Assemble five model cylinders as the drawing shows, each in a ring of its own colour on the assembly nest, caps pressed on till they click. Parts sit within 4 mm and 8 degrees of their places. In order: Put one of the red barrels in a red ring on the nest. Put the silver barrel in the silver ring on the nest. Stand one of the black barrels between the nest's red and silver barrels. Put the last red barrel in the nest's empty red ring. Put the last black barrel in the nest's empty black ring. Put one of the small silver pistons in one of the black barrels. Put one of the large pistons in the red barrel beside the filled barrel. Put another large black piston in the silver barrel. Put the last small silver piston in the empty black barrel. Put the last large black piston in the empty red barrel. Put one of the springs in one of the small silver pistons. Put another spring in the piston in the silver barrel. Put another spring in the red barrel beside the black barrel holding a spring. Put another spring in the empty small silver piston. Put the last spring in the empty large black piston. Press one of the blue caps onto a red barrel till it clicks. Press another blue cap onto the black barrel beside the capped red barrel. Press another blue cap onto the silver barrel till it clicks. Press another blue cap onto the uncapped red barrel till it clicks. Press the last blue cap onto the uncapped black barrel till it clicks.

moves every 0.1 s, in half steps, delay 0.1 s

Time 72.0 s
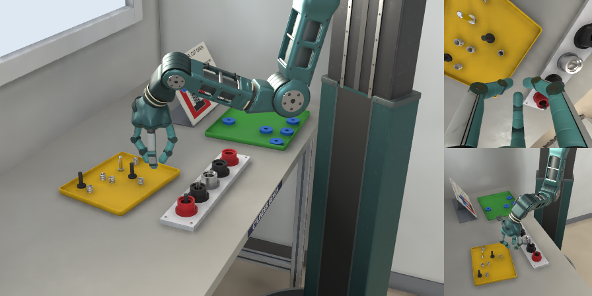C526 R458665564500600499588499452022t500481652i516510653m484509652e535625569

R441516568
R449520560501502501500
R463522543501502501500
R476522527501502501500
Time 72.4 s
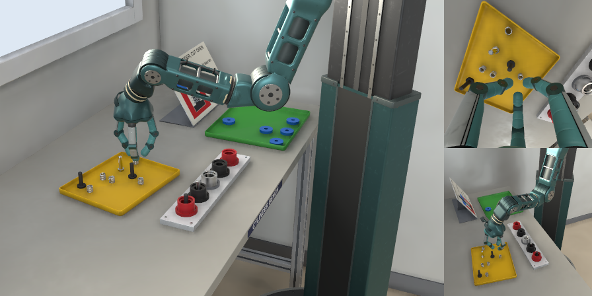C526 R445669579501600499587499450022t500481652i516510653m484509652e525623572

R489516511
hold
R500500500
hold
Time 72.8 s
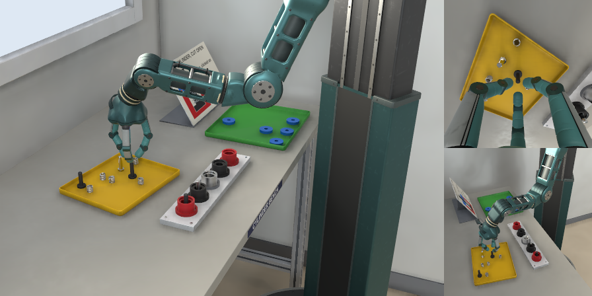C526 R442672583500600500586500450022t500481652i516510653m484509652e523622573

hold
R500512500
R500528500
R500534500
R501528499
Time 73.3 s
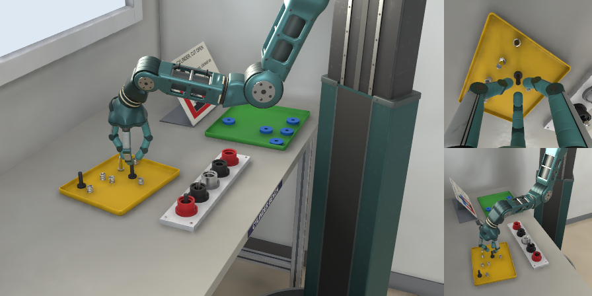C526 R442675583500600500586500450022t500481652i516510653m484509652e523622573

R501516499
R500506500
hold
hold
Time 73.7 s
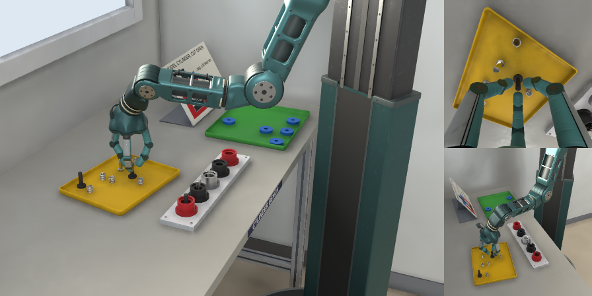C526 R442679583500600500586500450022t500481652i516510653m484509652e523622573

Rt500502500i497498499m501500500
R500502500t500505500i494497499m504498500
hold
Rt500505500i496497500m504498500
Rt500505500i496498500m504498500
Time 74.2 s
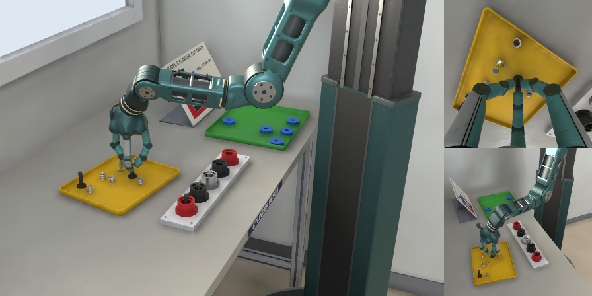C526 R442679583500600500586500450013t500485652i512507652m487508652e523622573

Rt500505500i496498500m504498500
Rt500505500i496497500m504498500
Rt500502499i497498499m502499499
Rt500505497i493496496m506496496
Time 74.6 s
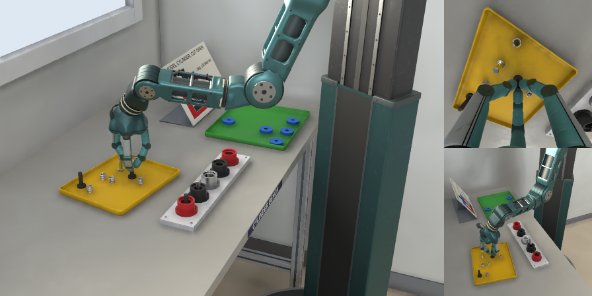C526 R442679583500600500586500450007t500489653i510506653m489507653e523622573

Rt500508495i489494493m511494493
R500498500t500509495i489494493
R500480500
R504462499
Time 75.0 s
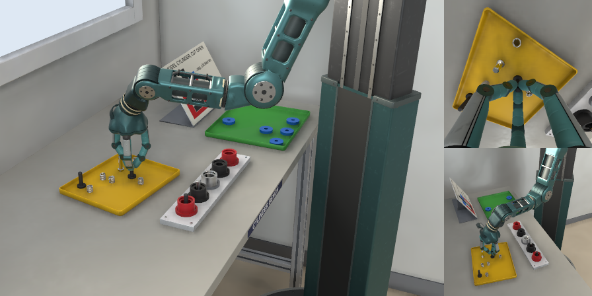C526 R442678583500600500586500450005t500490652i509505652m489506652e523622573

R521454496t500507496
R544458490500502500500
R571464483500504500500
R590468477
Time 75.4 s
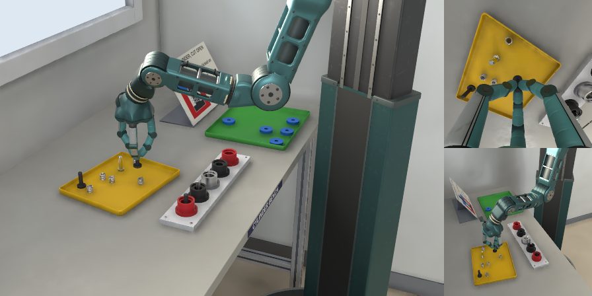C526 R448669581499600500586501449005t500490652i509505652m489506652e527623572

R602474474499504499500
R606478473500504497500
R607484474500504497500
R606488476500504497500
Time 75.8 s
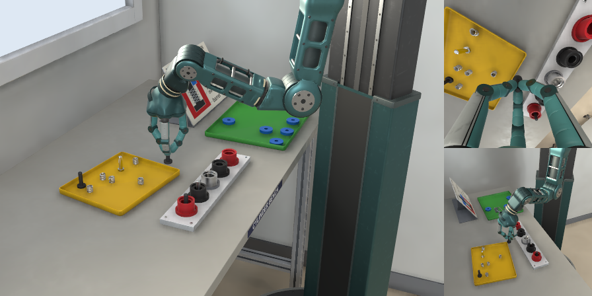C526 R469664576499600500584501446005t500490652i509505652m489506652e544627572

R597498476499504499500
R585506477499504499500
R564514484
R540518491
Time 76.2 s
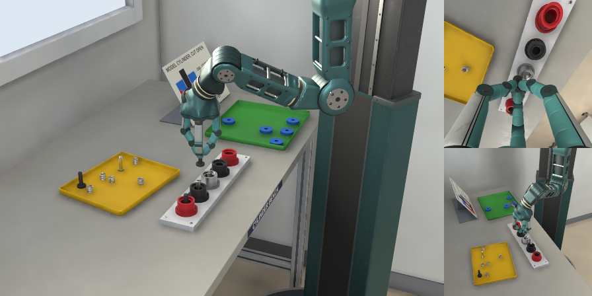C526 R488664571500600500583500444005t500490652i509505652m489506652e563627574

R518514496500502500500
hold
hold
hold
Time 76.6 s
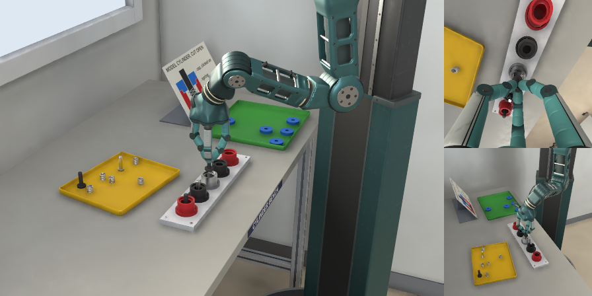C526 R492666570499600500582500443005t500490652i509505652m489506652e568626576

R500506500
R501516499
R501524499
R500530500
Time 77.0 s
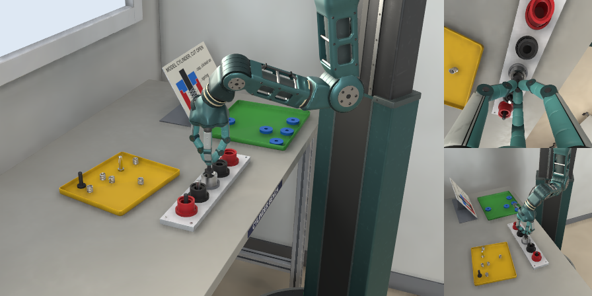C526 R492668570500600500582500443005t500490652i509505652m489506652e569626576

R500536500
R500536500
R500524500
hold
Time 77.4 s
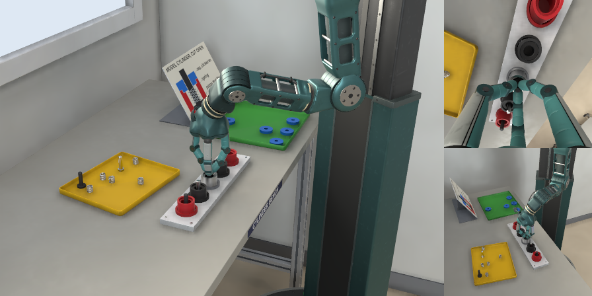C526 R492675570500600500582500443005t500490652i509505652m490506652e570625577

hold
hold
R500498500t500504498i495497497m505497497
Rt500499500i499500500m501500500
